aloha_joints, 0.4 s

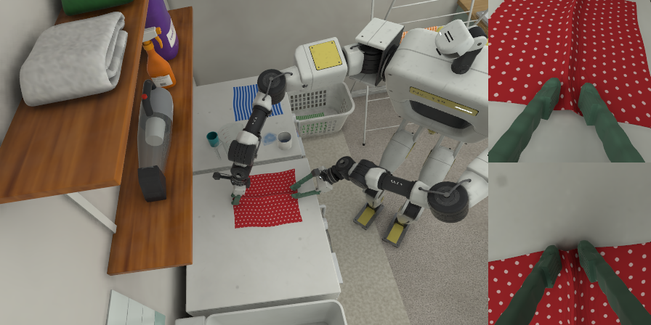R joints 118 40 -107 61 -69 -7 -21, 708 -510 18, 18 -19 -96, -73 -68 0, 21. L joints 98 -15 -108 78 -16 -46 -78, 533 -319 21, 56 -61 -56, -74 -67 0, 23. Torso joints 435. Camera 1079 74 1238, -36 -45 -82, -63 76 -14
[1.716, -0.257, -1.888, 1.356, -0.275, -0.811, -1.356, 0.18, 2.052, 0.706, -1.859, 1.071, -1.199, -0.122, -0.360, 0.17, 0.435]

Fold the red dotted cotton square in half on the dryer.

[1.710, -0.250, -1.888, 1.369, -0.288, -0.822, -1.350, 0.06, 2.046, 0.707, -1.858, 1.076, -1.199, -0.120, -0.357, 0.05, 0.435]
